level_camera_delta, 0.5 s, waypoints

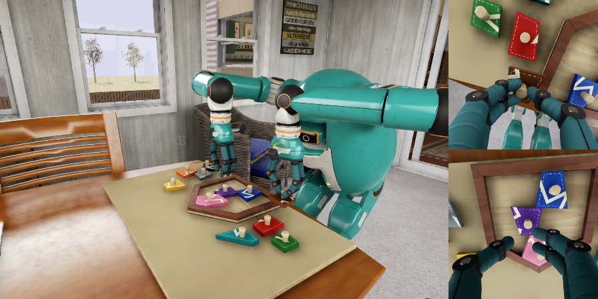R -9 301 775, 0 100 1, 55 1 -84, 25, tips 0 -22 145, 12 21 147, -12 20 147. L 157 312 658, 0 100 0, -75 0 66, 6, tips 0 13 145, 12 -10 147, -12 -10 147. Base. Camera 403, 0 29 96, 100 0 0

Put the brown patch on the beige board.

R513499495500500500501t500499500i500501500m500500500 L516506491500500499494t500496499i500504499m500503499 B500500500
